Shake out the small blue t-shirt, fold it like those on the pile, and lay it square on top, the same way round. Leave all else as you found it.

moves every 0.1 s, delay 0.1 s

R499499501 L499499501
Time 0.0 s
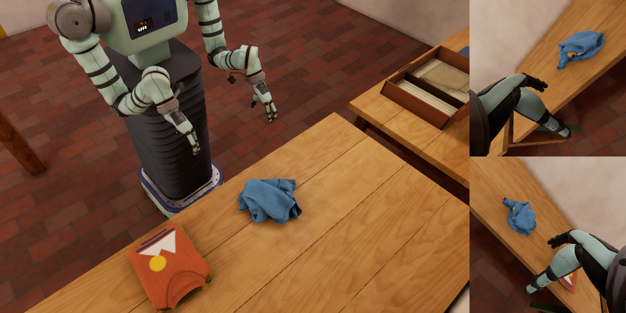C551 R462684408500600500566500425081t513490603i518589604m503590605e399688456 L524699456500600500434500575080t513510603i518411604m503410605e481689532

R496499498e495500494
R492500493e488501486 L499498500
R486501486e480501478
R480502480e471499471
R475503474e461496464
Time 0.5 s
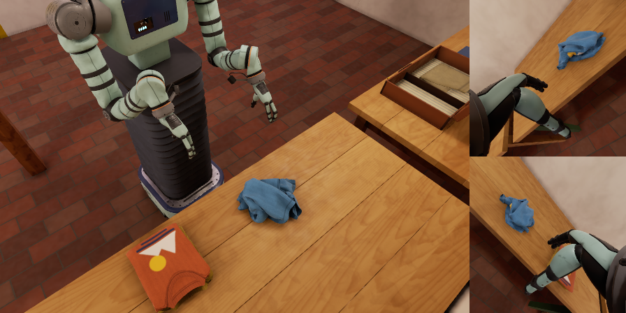C551 R457685404500600500566500425081t513490603i518589604m503590605e394688450 L524699456500600500434500575080t513510603i518411604m503410605e481689532

R470504469e458493466
R467505467e459491472
R467504467e463491480
R467504466
R467504466
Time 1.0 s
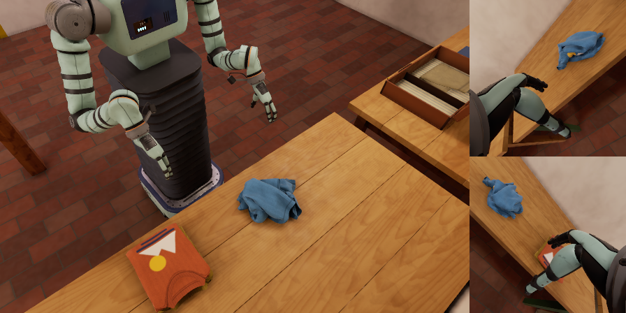C551 R441688386500600500566500425081t513490603i518589604m503590605e373684434 L524698456500600500434500575080t513510603i518411604m503410605e481689532

R468504467
R468504467
R467504467
R467504467
R468505467e488492494
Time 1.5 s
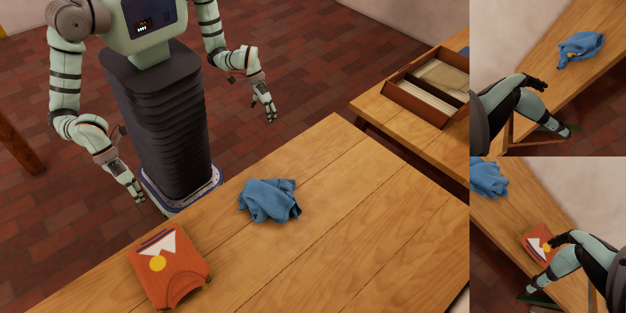C551 R423691366500600501566501425081t513490603i518589604m503590605e360679428 L524698456500600500434500575080t513510603i518411604m503410605e481689532

R468504467e491492493
R468504467e491491491
R468504467e492490490
R470503470e495490490
R475503475
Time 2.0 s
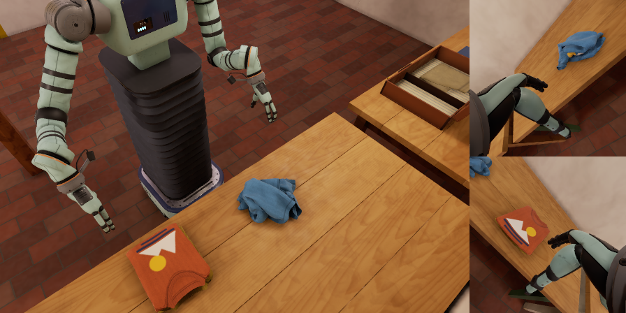C551 R407695349500600501566500425081t513490603i518589604m503590605e354674423 L524699456500600500434500575080t513510603i518411604m503410605e481689532

R481502481
R486500487
R492499493499500500500
hold
hold
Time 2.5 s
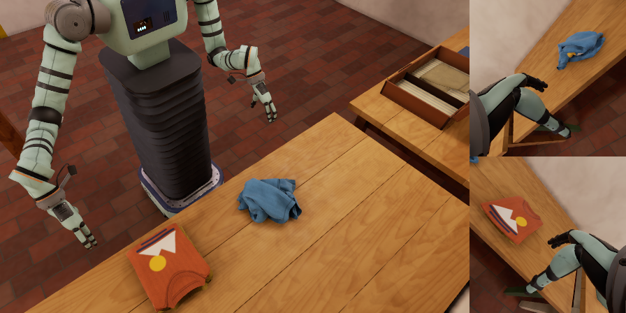C551 R397696338500600500566500425081t513490603i518589604m503590605e353670419 L524698456500600500434500575080t513510603i518411604m503410605e481689532

R500498501
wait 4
R501496503
hold
hold
hold
B502500500
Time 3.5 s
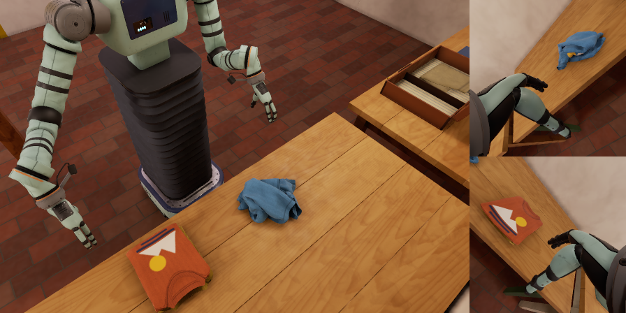C551 R397696339500600500566500425081t513490603i518589604m503590605e353670419 L524698456500600500434500575080t513510603i518411604m503410605e481689532

B511500500
B523500500
R503500498 B535500500
B546500500
B554500500
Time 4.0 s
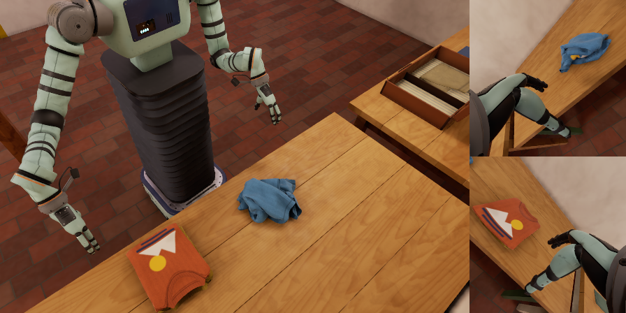C551 R402695333501600499566499425081t513490603i518589604m503590605e359670412 L529698450500600500434500575080t513510603i518411604m503410605e488689525

B559500500
B561500500
B560500500
B556500500
R499497503 B549500500
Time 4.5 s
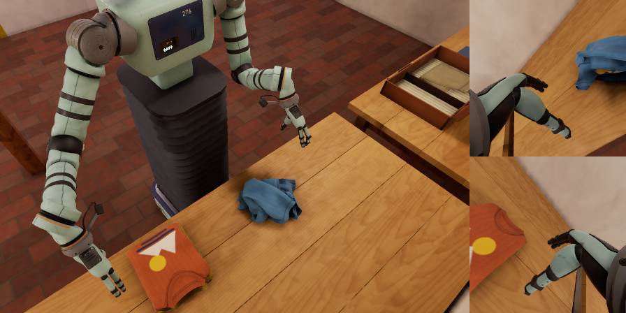C551 R425696307500600500566500425081t513490603i518589604m503590605e380670388 L551699425500600500434500575080t513510603i518411604m503410605e509689501

L499498503 B540500500
B529500500
B516500500
hold
hold
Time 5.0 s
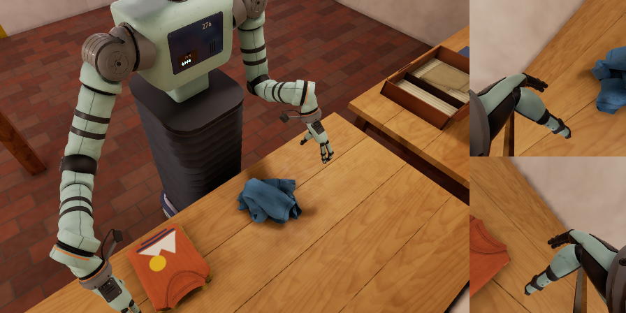C551 R438696293500600500567500425081t513490603i518589604m503590605e392670375 L564699410500600501434499575080t513510603i518411604m503410605e521689487

hold
hold
hold
hold
hold
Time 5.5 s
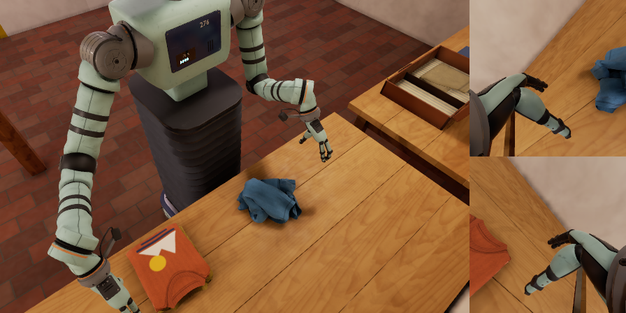C551 R437696293500600500566500425081t513490603i518589604m503590605e393670374 L564699411500600500434500575080t513510603i518411604m503410605e522689487

hold
hold
hold
R502497505502500498500 L498501499e503500501
R504495509504500496500 L495502497e505500503
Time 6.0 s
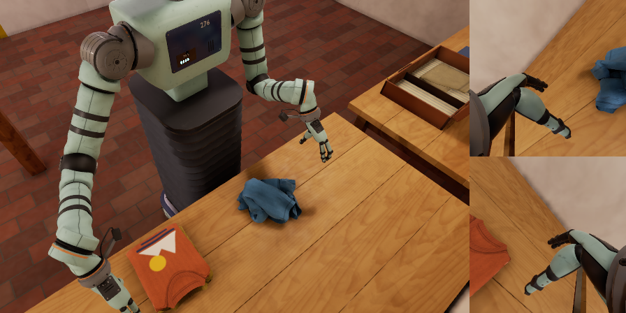C551 R437696294500600500566500425081t513490603i518589604m503590605e393670374 L564698411500600500434500575080t513510603i518411604m503410605e521689487

R506494513505500494500 L491504496e507499506
R507492518507500492500 L487506495e509499507
R508490523509500489500 L485509495e510499507
R510490526511500487500 L484511493e509499506
R511489527512500486500 L484512493e510498505
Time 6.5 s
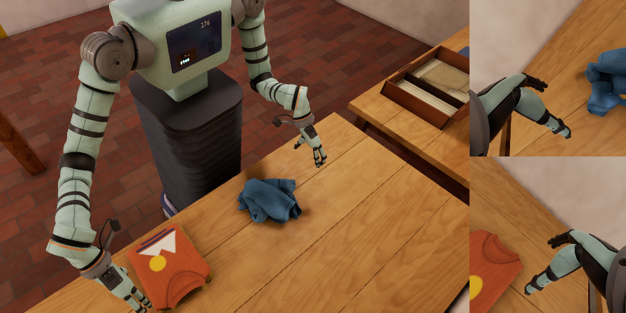C551 R441693302514598512566500425081t513490603i518589604m503590605e391671377 L558702407500600500434500575080t513510603i518411604m503410605e525689490

R512489526512500486500 L486513494e512498505
R512490527512499487500 L488514495e511498504
R511490527512499487500 L490514496e506498503
R511489527512500486500 L492514497
R511489527512500486500 L494515499
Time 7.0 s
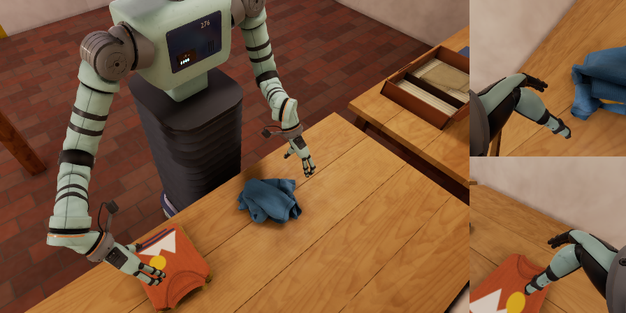C551 R448688317537587532567500425081t513490603i518589604m503590605e388673382 L551710403500600500434500575080t513510603i518411604m503410605e530688492

R511490527512500486500 L496516500
R512491527512500486500 L498516500499500500500
R512491528512500486500 L498518500
R511491528512499487500e502510517 L498519500
R512490527512499487500 L498519501
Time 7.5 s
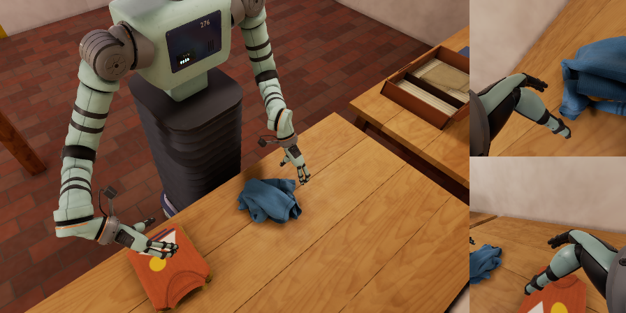C551 R455682332557566549566499425081t513490603i518589604m503590605e386677390 L548720402500600500434500575080t513510603i518411604m503410605e530688494

R512490527512500487500 L498519501
R510491524510500488500 L499517501
R508493520508500490500 L500514501
R507494516506499492500 L500511501
R505496511505499495500 L500507501
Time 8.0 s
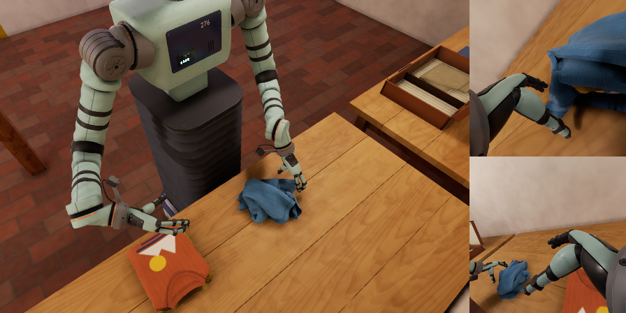C551 R461677345569541560566500425081t513490603i518589604m503590605e387682400 L548731402500600500434500575080t513510603i518411604m503410605e530688494

R502497506503500497500 L500503501
hold
hold
hold
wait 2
L500497502
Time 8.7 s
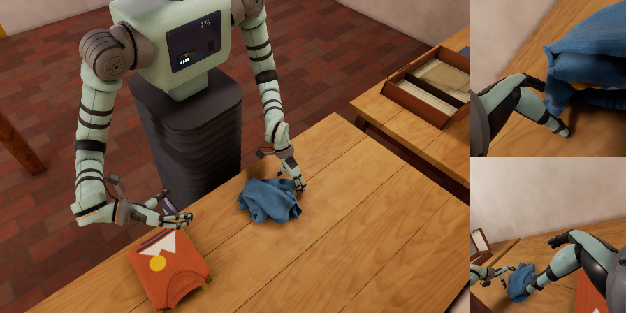C551 R462676348570534562566500425081t513490603i518589604m503590605e388683402 L548733402500600500434500575080t513510603i518411604m503410605e530688494

hold
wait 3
L500499501
L500500501
hold
hold
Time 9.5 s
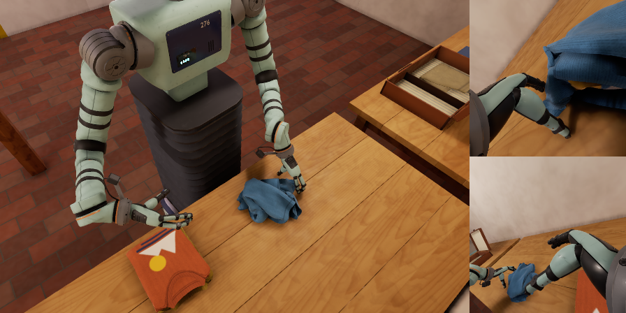C551 R462676348570534562566500425081t513490603i518589604m503590605e388683402 L548733402500600500434500575080t513510603i518411604m503410605e530688495

L500499501
hold
L500500501
hold
hold
L500499501
hold
L500499501
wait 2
Lt500495501i500505501m500505500
hold
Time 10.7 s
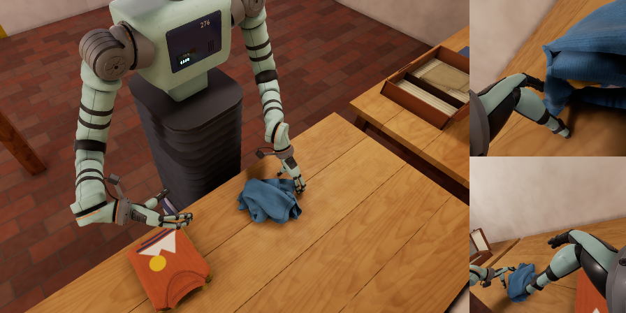C551 R462676348570534562566500425081t513490603i518589604m503590605e388683402 L548734402500600500434500575080t513510603i518411604m503410605e530688495

Lt500496501i500505501m500505500
Lt500494500i500505500m500506500
Lt500494500i500505500
Li500504500m500506500
Lt500495500i500504500m500506500
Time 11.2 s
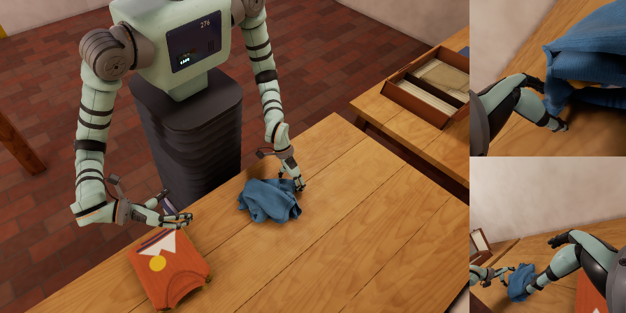C551 R462676348570534562566500425081t513490603i518589604m503590605e388683402 L548734402500600500434500575069t513501605i518420605m503417605e530688495

L500500501t500495500i500504500m500506500
Lt500494500i500504500m500506500
Lt500494500i500504500m500506501
Li500505500m500505501
Lt500494500i500505500m500505500
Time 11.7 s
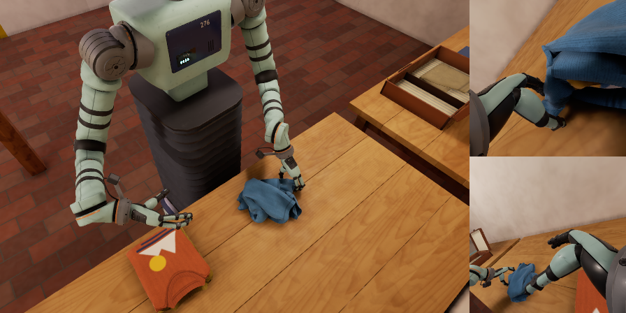C551 R462676348570534562566500425081t513490603i518589604m503590605e388683402 L548734402500600500434501575058t513495604i518426605m504424605e530688495

L500500501t500495500i500505500m500505500
Lt500495500i500505500m500505500
Lt500495500i500505500m500505500
L500499501t500495500i500505500m500505500
Lt500495500i500505500m500505500
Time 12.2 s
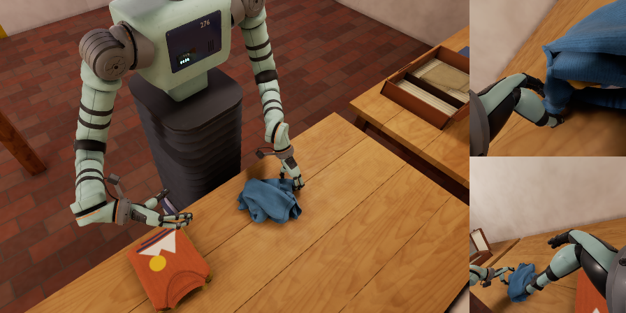C551 R462676348570534562566500425081t513490603i518589604m503590605e388683402 L548734402500600500434500575047t513490604i518432605m504430605e530688495

L500500501t500496500i500505500m500505500
Lt500496500i500505500m500505500
Lt500496500i500505500m500505500
Lt500496500i500505500m500505500
Lt500496500i500506500m500505500
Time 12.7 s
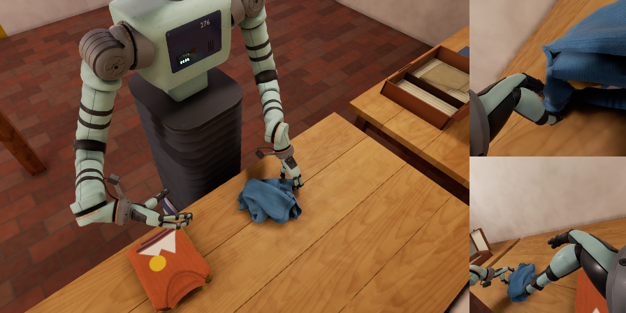C551 R462676348570534562566500425081t513490603i518589604m503590605e388683402 L548734402500600500434500575037t513486604i518437606m504437605e530688495

Lt500496500i500506500m500505500
Lt500496500i500506500m500505500
L500499502t500496500i500507499m500505500
L500500502t500495500i500508499m500505500
Lt500495500i500507500m500505500
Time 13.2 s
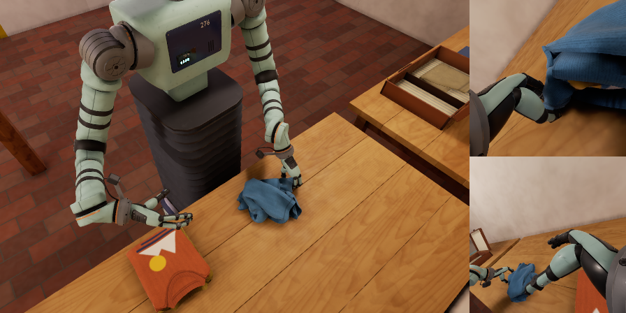C551 R462676348570534562566500425081t513490603i518589604m503590605e388683402 L548734402500600499434500575024t513481605i518444605m504445605e530688495

Lt500495500i500505500m500505500
Lt500494500i500505500m500505500
L501499500t500494500i500506500m500505500
Lt500493500i500506500m500505500
Lt500493500i500506500m500505500
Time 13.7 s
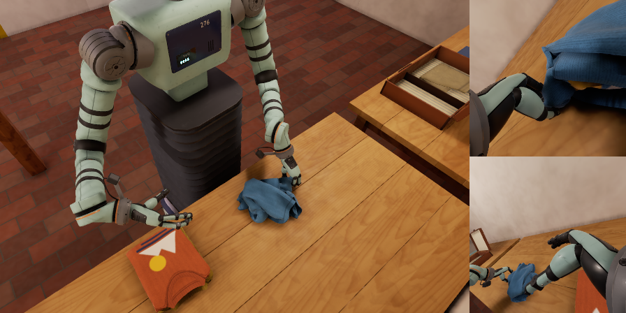C551 R462676348570534562566500425081t513490603i518589604m503590605e388683402 L548734402500600500434500575011t513476605i518452606m504452605e530688495

L500500501t500493500i500507499m500505500
Lt500492499i500507498m500505500
Lt500491499i500507498m500506500
L501500501t500493499m500506499
L501499501t501483494i499509496m500505497
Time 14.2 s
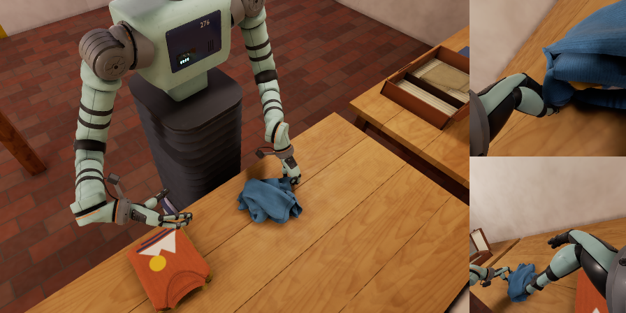C551 R462676348570534562566500425081t513490603i518589604m503590605e388683402 L548733402500600500434500575003t512473606i518457606m504457607e530688494

Lt503470487i497518491m501509494
L500500501t505461480i496523487m501512492
hold
hold
hold
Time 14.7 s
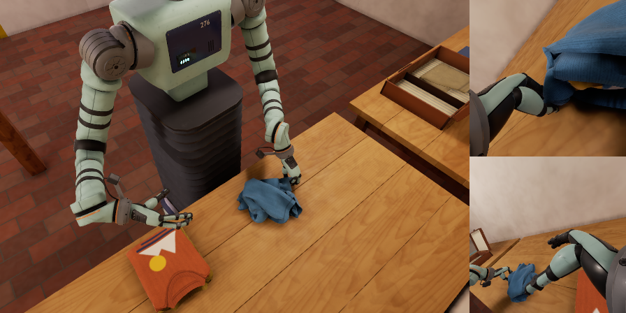C551 R462676348570534562566500425081t513490603i518589604m503590605e388683402 L548733402500600500434500575001t513471606i518457606m504457606e530688495

hold
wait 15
L500494501
L501487502499500501500
L501480501498500502500i496524487
L501475501498500502500
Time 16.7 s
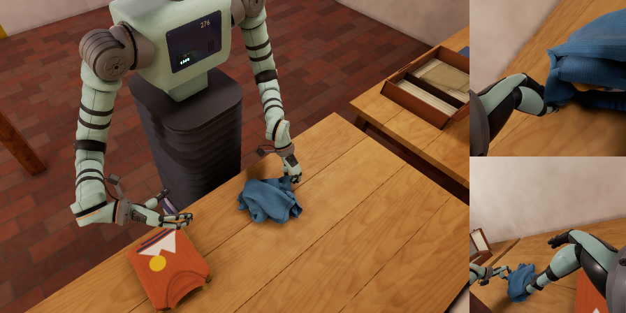C551 R462676348570534562566500425081t513490603i518589604m503590605e388683402 L548730402499600499434500575000t513470606i518457606m504457606e529688495

L500468502498500503500
L501463502497500503500
L501459501495500504500e501499498
L500456501494499505500e501499497
L498456501491499505500e501500498
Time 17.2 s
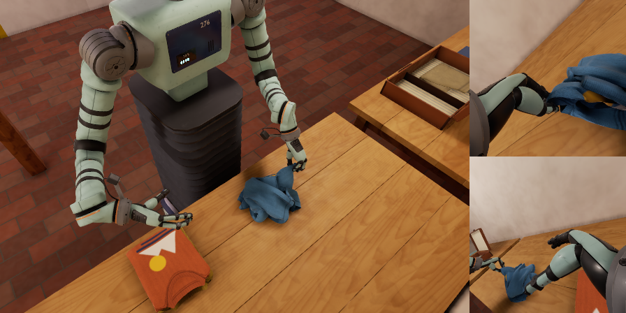C551 R462676348570534562566500425081t513490603i518589604m503590605e388683402 L548713402494600493434501575000t513470606i518457606m504457606e529688495

L497456500489499506500e507498500
L496456498488498506500e511497498
L495456497488498506500e505498495
L495457497488499507500e502499492
L493456496488499507500e507496492
